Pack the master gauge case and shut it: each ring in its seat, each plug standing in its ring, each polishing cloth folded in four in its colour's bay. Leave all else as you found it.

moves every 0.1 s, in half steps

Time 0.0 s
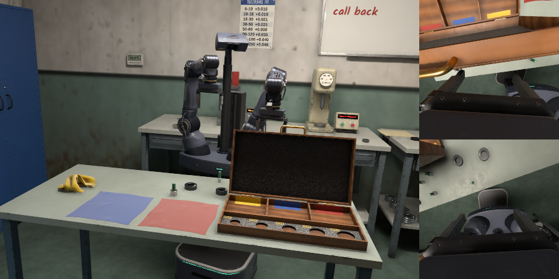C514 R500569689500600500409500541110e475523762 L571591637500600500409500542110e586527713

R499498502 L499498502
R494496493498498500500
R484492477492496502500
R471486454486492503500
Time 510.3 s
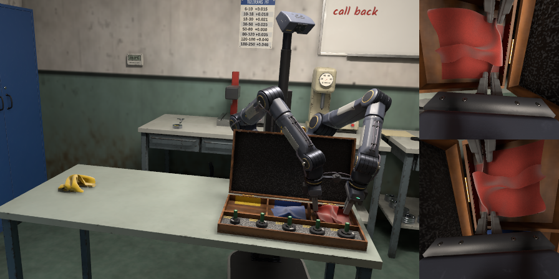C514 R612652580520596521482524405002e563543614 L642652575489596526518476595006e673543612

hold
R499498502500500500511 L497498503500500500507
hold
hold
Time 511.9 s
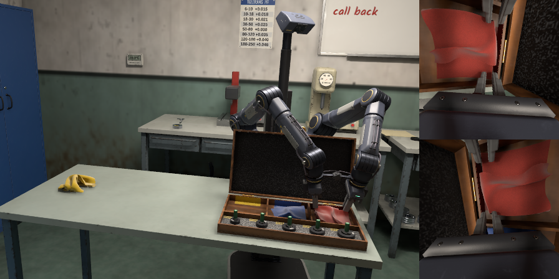C514 R613648582521594527483530406013e562543614 L642648577490594533518469593013e673542612

R499472504 L501472506502500500500
R498468500 L500470502500500500505
R497466497498500500500 L499466494498500500500
R493462489494500501504 L497462488494500501504
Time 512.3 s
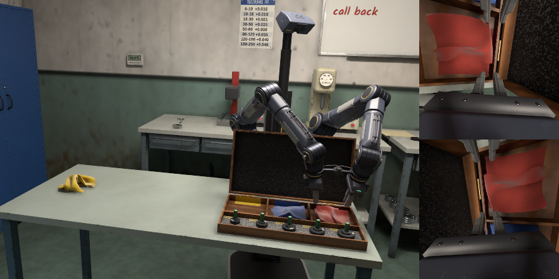C514 R613642582521594527483531406018e561539615 L642642577490594533518469593018e673539615

R490458482490500502500 L499458480490500502500
R486454475486500501503 L499454471486500501503
R481454470484500502500 L502454465484500502500
R477452464482500504503 L501452461482500502503
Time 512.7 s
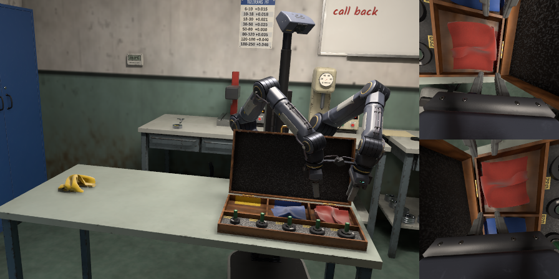C514 R610634577520596519482522404025e559533619 L643634571489596524518478596025e673534618

R479450464481500505500e499472523 L503450458481500505500
R482456467482500504500e501476520 L501454463482500504500
R484466477488500501500e499484515 L502466473488500503500
R490480484492500500500e499492506 L500478482492500502500
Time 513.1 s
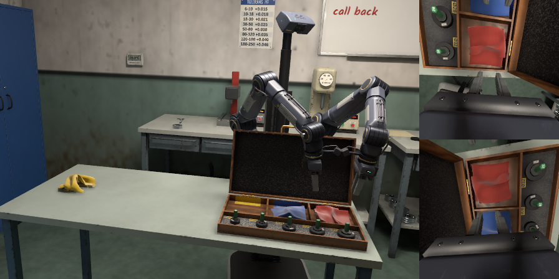C514 R606625570517598507482511402028e558528623 L644625563486598513519490598028e674531621

R494490493e500498502
R498496500498500500505e500502498 L498496500498500500505
hold
hold
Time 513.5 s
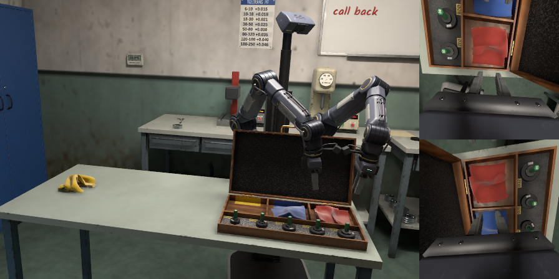C514 R606624569517598505482509402028e558528624 L643624562486598511519491598028e674531622

hold
L499498502500500498504
R499500502500500500497 L499498502500500498497
L499498502500500500500
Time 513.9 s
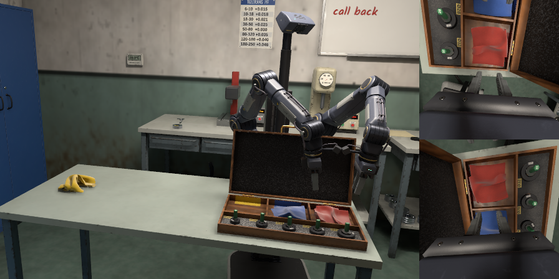C514 R606624569517598506482509402033e558528624 L643624562486598511519491598030e674531622

hold
hold
hold
R502512500498500500505 L498490500
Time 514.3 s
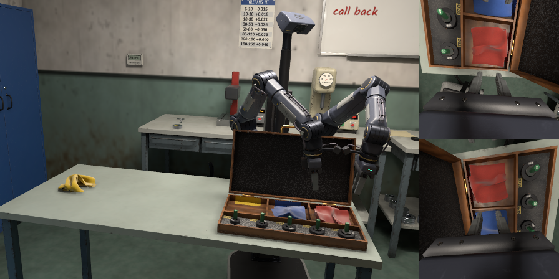C514 R606624569517598505482509402030e558528624 L644624562486598512519491598030e674531622

R508528498496500501514 L500482500
R515546492494500501500 L504470499
R516556488492500502524 L506464501
R518564488492500502500 L506460499
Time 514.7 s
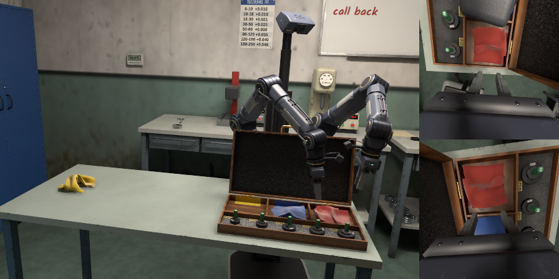C514 R609634567516599501482504402054e562532621 L645618562486598511519491598030e674529623

R516562488492500500505 L506462499
R511552493494500499500 L506460499
R505542497494502501500 L504460499
R504536499 L504458499
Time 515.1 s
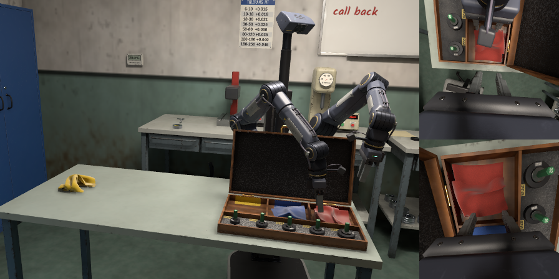C514 R612645565515599497481500402058e566538618 L646610561486598511519491598030e674527626

R502530500 L504460499
R500526500 L502462500
R500524502 L497466503500500500504
R500524502 L493466504498498499500
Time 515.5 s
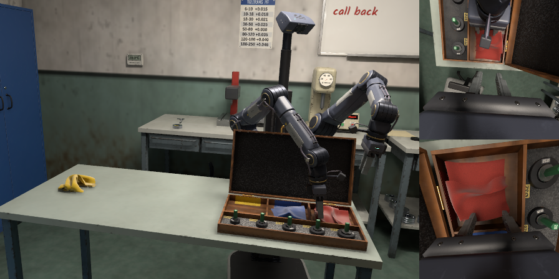C514 R612651565515599497481500402058e568542616 L646602560486598511519492598030e674525627

R499522502 L489464507497496495500
R497518503 L483466508496494493500
R497514503 L480468509496494493500
R499508502 L478468509494494493500
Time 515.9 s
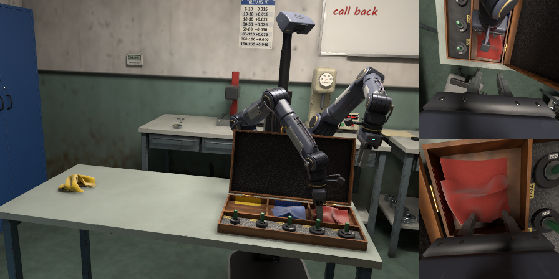C514 R612655565515599497481500402058e568544615 L643596561490599508514494599034e671522630

L478472511495496495500
L484482510497498497500
L493492504500498498504
hold
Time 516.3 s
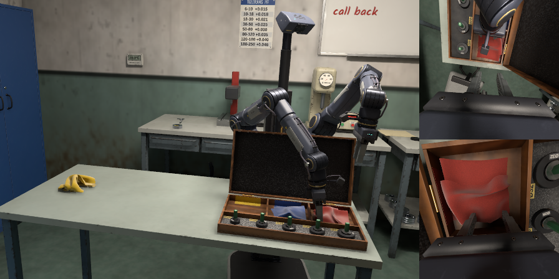C514 R612655565515599497481500402058e569545615 L641593562492600506512495599036e670519632

L499500502
L499498504500500500497
L499498502
hold
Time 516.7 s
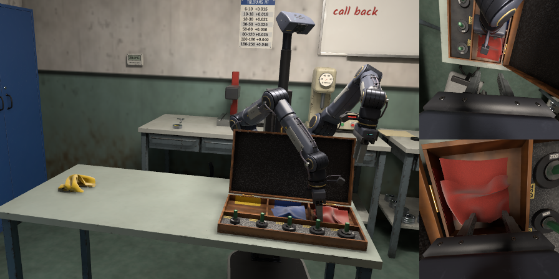C514 R612655565515599497481500402058e569545615 L641593563492600506512495599038e670519632

hold
hold
R499492502 L487486507498498499500
R500484502 L478476509497496495504
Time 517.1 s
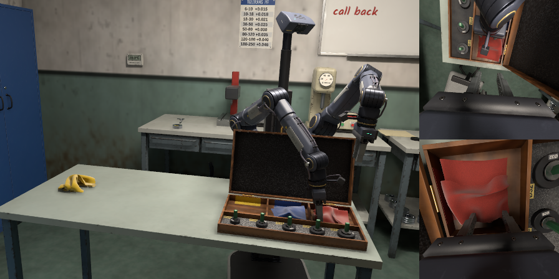C514 R612654565515599497481500402058e568544615 L640591563493600505511496599035e669519632

R499476502 L472470511494496493500
R499470502 L473470508494496493506
R497466503 L476468510494494493500
R496464501500498500503 L476470510496494493500
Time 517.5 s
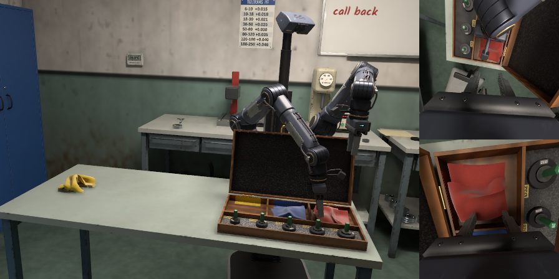C514 R612648565515599497481500402058e568541616 L635585564498600501507499600041e666516635

R488458503 L478476511497496495500
R478450503500498502497 L485482508497496497500
R464438504501498504500 L491490506
R454430505501496504493
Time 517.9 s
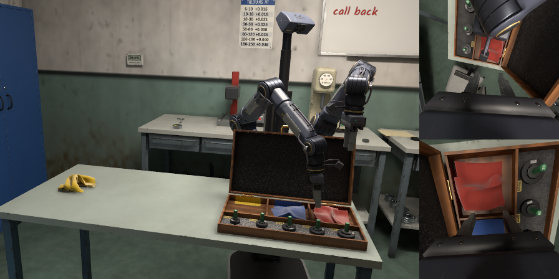C514 R607637565513599498483500401061e564535619 L632583565500600500505500600041e665515636

R448424506501496504500
R450426508501494506496
R450424508499494506500
R450424506499496506500e476462530
